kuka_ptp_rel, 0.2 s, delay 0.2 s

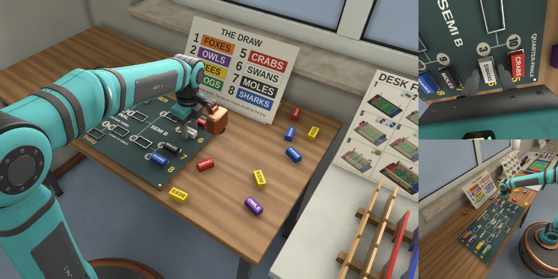R joints -20 -1 114 0 67 99, 584 187 836, 0 0 -100, 98 19 0, 42. Camera 108 -400 1556, 49 51 -71, 72 -69 0

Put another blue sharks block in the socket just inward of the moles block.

PTP_REL {A1 0.15, A2 -0.36, A3 -1.20, A4 0.00, A5 1.60, A6 0.10}
